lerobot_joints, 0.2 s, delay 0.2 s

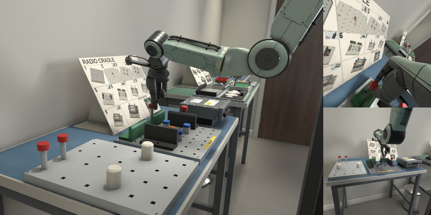R joints 55 16 83 -34 -84 64, 317 -520 918, -1 0 -100, -50 -87 1, 4, tips 10 40 147, 21 72 150, 8 55 97, -13 49 87. Torso joints 789. Base. Camera 737 384 1157, -44 -87 -24, -90 44 5
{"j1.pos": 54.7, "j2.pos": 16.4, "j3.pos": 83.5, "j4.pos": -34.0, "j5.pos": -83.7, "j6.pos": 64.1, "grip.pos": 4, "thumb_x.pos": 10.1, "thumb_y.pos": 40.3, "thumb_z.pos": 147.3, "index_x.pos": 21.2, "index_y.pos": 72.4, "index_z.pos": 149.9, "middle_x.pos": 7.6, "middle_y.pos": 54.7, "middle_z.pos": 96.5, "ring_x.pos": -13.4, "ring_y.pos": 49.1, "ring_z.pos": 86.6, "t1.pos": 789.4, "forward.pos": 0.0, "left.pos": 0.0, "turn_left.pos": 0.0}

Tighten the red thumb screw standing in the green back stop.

{"j1.pos": 54.6, "j2.pos": 16.7, "j3.pos": 83.5, "j4.pos": -33.8, "j5.pos": -84.0, "j6.pos": 64.3, "grip.pos": 16, "thumb_x.pos": 19.1, "thumb_y.pos": 30.3, "thumb_z.pos": 148.3, "index_x.pos": 21.2, "index_y.pos": 80.4, "index_z.pos": 149.9, "middle_x.pos": 7.6, "middle_y.pos": 55.7, "middle_z.pos": 97.5, "ring_x.pos": -13.4, "ring_y.pos": 49.2, "ring_z.pos": 85.9, "t1.pos": 789.5, "forward.pos": 0.3, "left.pos": 0.0, "turn_left.pos": 0.1}
